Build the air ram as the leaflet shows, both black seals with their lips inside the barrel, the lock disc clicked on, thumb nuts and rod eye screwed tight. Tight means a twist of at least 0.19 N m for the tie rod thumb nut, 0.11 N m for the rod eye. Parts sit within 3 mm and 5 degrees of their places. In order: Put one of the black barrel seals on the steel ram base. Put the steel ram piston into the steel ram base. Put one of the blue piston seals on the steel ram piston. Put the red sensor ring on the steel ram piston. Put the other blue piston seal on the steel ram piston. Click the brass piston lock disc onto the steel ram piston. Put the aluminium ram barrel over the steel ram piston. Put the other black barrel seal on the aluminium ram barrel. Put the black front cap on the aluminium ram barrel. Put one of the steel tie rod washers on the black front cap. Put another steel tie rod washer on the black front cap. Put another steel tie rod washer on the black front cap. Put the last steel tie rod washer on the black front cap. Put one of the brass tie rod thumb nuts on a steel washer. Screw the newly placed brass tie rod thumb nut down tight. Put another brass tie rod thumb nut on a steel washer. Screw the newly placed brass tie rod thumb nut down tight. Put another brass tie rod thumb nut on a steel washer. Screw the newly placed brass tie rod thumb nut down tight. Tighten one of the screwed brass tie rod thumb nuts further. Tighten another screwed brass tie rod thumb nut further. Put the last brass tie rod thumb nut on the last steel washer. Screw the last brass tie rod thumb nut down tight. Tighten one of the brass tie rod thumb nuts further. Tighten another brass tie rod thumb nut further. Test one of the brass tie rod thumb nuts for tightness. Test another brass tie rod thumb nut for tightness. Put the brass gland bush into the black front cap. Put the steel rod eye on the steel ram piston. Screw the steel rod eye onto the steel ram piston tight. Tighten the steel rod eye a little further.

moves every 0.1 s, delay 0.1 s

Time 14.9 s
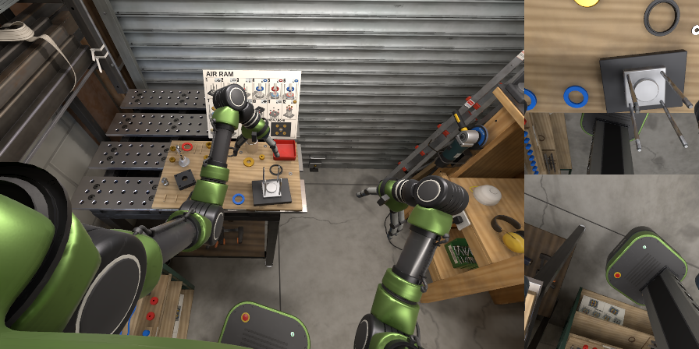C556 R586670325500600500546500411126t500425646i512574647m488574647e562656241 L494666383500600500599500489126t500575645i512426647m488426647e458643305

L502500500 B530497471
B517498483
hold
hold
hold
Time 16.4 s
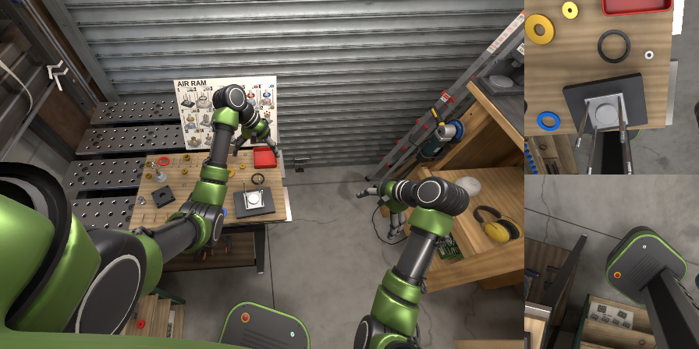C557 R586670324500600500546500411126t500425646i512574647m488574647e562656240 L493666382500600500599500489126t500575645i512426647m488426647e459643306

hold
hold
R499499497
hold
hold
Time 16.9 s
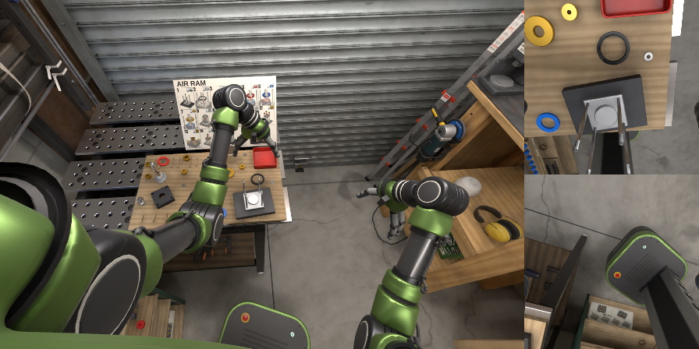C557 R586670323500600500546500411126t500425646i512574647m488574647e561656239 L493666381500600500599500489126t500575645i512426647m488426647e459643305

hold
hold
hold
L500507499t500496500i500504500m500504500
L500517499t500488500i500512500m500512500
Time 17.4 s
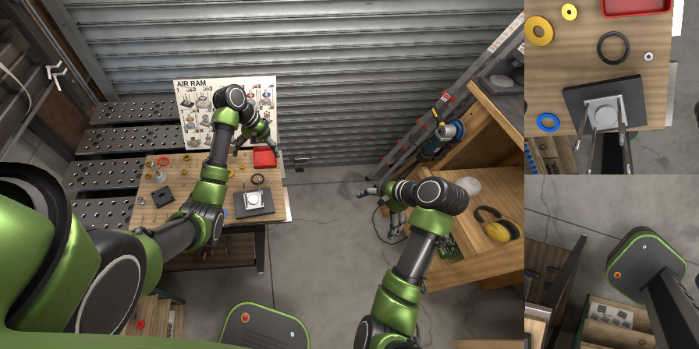C557 R586670323500600500546500411126t500425646i512574647m488574647e561656239 L493667381500600500599500489126t500575645i512426647m488426647e459643305

L501533500t500488500i500512500m500512500
L501545500t500489500i500511500m500511500
L501556501t500489500i500511500m500511500
L501559501t500489500i500511500m500511500
L501555500t500489500i500511500m500511500
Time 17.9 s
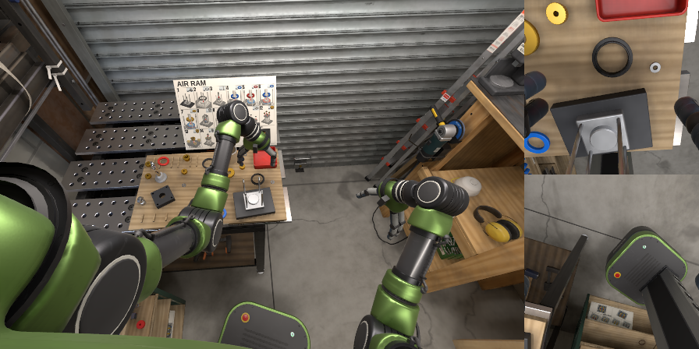C557 R586670324500600500546500411126t500425646i512574647m488574647e561656239 L494684382499600499599500489095t500557646i512445647m488445647e458645302

L500547499t500489499i500511498m500511498
L500534499t500489494i500511493m500511493
L499523499t500488489i500512488m500512488
L499512499t500491491i500506495m500506495
Lt500491498i500506499m500506499
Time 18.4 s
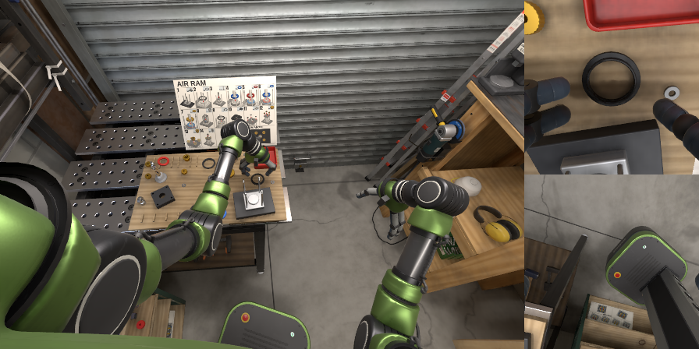C557 R586670324500600500546500411126t500425646i512574647m488574647e561656239 L494701382499600500599500489057t500538638i512464638m488464638e458646300

Lt500497494i500503494m500503494
L500499499t500495499i500505498m500505498
Lt500502496i500499496m500499496
Lt500498498i500501499m500501499
L500500499t500502497i500499497m500499497
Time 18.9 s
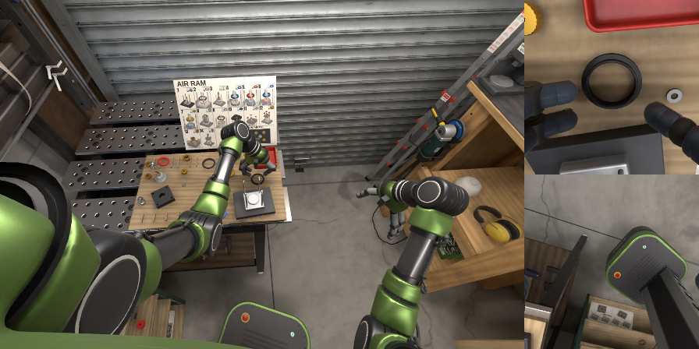C557 R586670324500600500546500411126t500425646i512574647m488574647e561656239 L494702382500600500599500489048t500533633i512468634m488468634e458647300

L500503499t500497499i500502499m500502499
L500505499t500502500i500498500m500498500
L500506499500499499500t500502499i500499499m500499499
L500506498t500502499
L500506498
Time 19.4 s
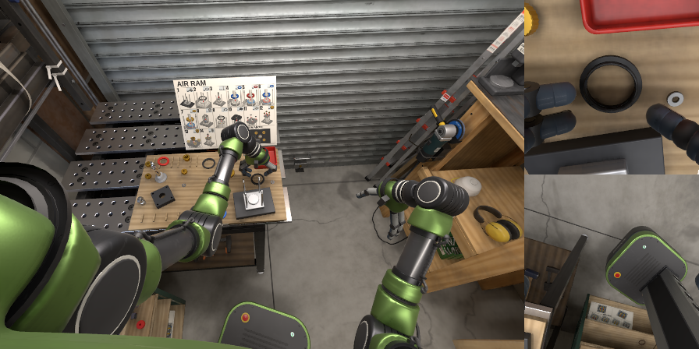C557 R586670324500600500546500411126t500425646i512574647m488574647e561656239 L494703382500600500599500489049t500534631i512467632m488467632e458646300

L500506499
L499506499
L499506499
L499506499
L500506499
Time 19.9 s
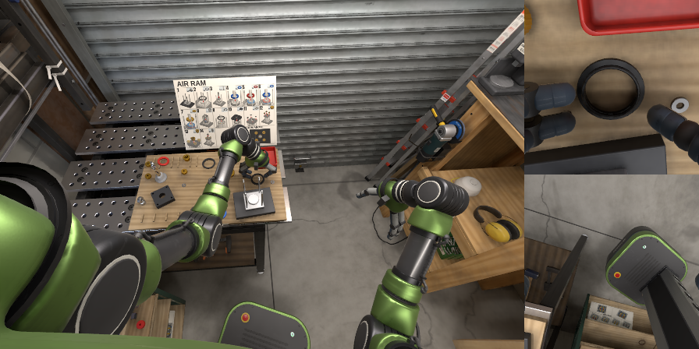C557 R586670324500600500546500411126t500425646i512574647m488574647e561656239 L494706382500600500599500490049t500534631i512467632m488467632e458647300

L500506499
L500506499
L500506499
L500506499
L500506499
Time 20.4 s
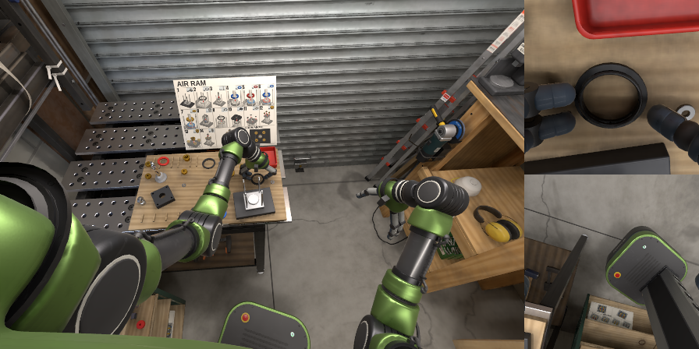C557 R586670324500600500546500411126t500425646i512574647m488574647e561656239 L494709382500600500599500490049t500534631i512467632m488467632e458646300

L500506499
L499506499
L499506499
L499505499
L500504499
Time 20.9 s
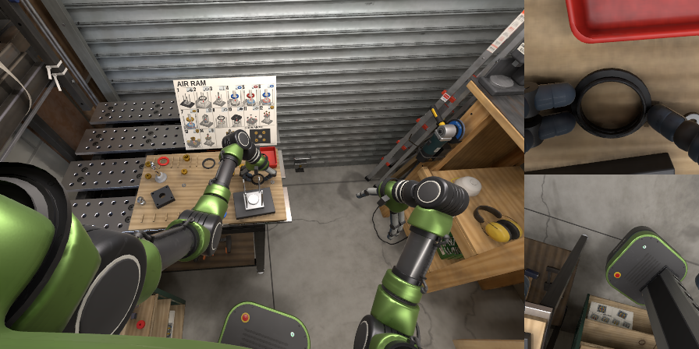C557 R586670324500600500546500411126t500425646i512574647m488574647e561656239 L494712382501600500599499490049t500533630i512467632m488467632e458646300

hold
L500500500500500500500
L499500499t500501501
hold
hold
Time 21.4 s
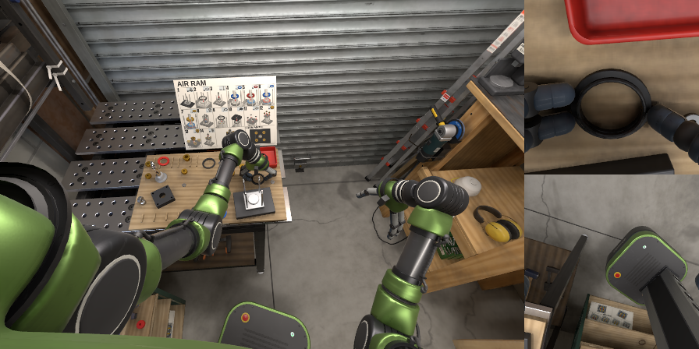C557 R586670324500600500546500411126t500425646i512574647m488574647e561656240 L494712383501600500599499490049t500534630i512467631m488467632e458646301

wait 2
Lt500500499i500501499m500501499
Lt500495499i500505499m500505499
L500502498
L500503498t500500499i500499500m500501500
Lt500497498i500502499m500502499
hold
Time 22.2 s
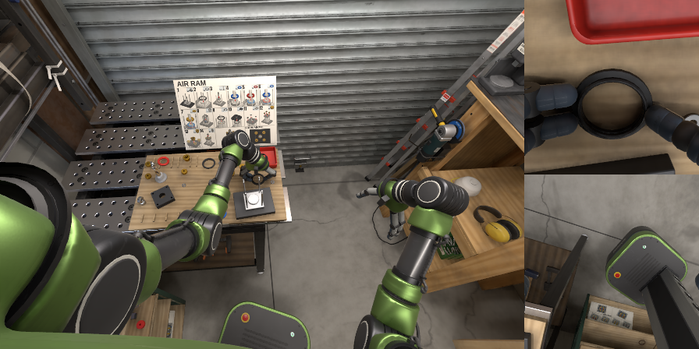C557 R586670324500600500546500411126t500425646i512574647m488574647e561656239 L494712383501600500599499490046t500532630i512468631m488469631e458646300

hold
L500503499
hold
hold
L500504498
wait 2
L500499499
L500498499
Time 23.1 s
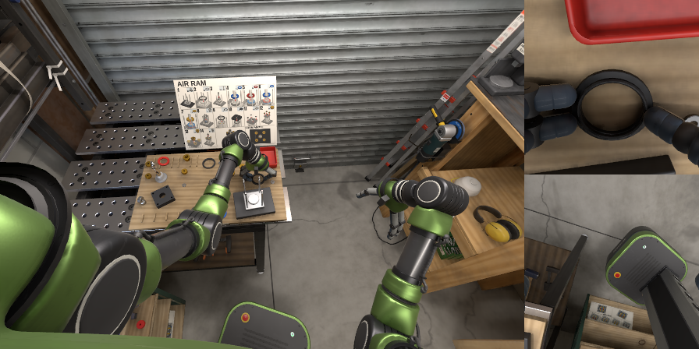C557 R586670324500600500546500411126t500425646i512574647m488574647e561656240 L494713383501600500599499490045t500531628i512468630m488469630e458646301

L500495498
L499490498
L499478498500499500500t500496500i500503500m500503500
L499465497500497501500t500496499i500504499m500503499
L499449494500494501500t500495499m500504499
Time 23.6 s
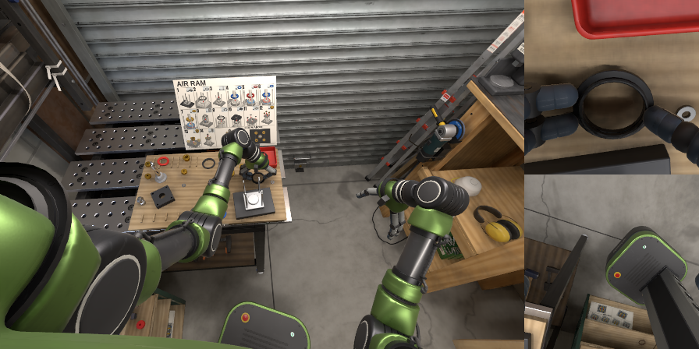C557 R586670323500600500546500411126t500425646i512574647m488574647e561656239 L494708382501600500600499490044t500530629i512469630m488470631e458647299

L499437490500492501500t500494498i500505499m500505499
L498431481500489500500t500493498i500506499
L496432472500488500500m500506498
L494442458499488500500t500492497i500507498
L493454449499489501500
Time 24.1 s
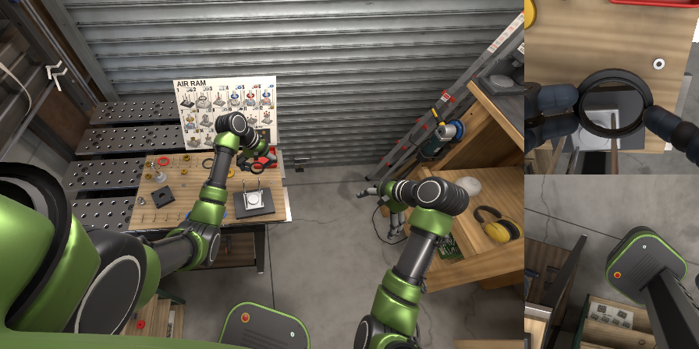C557 R586670323500600500546500411126t500425646i512574647m488574647e561656239 L493681375500600501600500504043t500530629i512469631m488470631e457649294

L493472446499491501500t500491497i500508498m500507498
L493488449499493500500t500490496i500508497m500508497
L494501461499495500500
L496507474499497500500t500489495i500509497m500509497
L498506487
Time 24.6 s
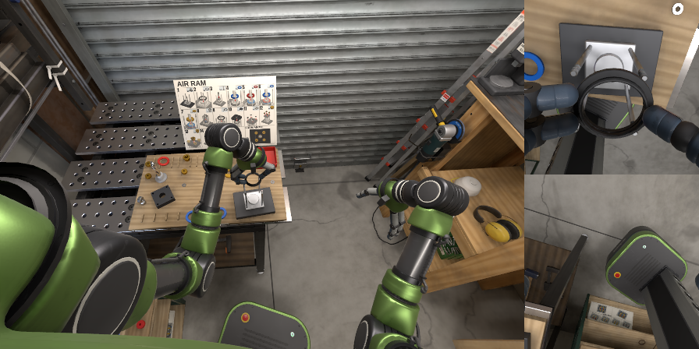C557 R586670324500600500546500411126t500425646i512574647m488574647e561656240 L490673356500600500599500516043t500530629i512469631m488470631e454655279

hold
hold
hold
hold
L499509498500499500500
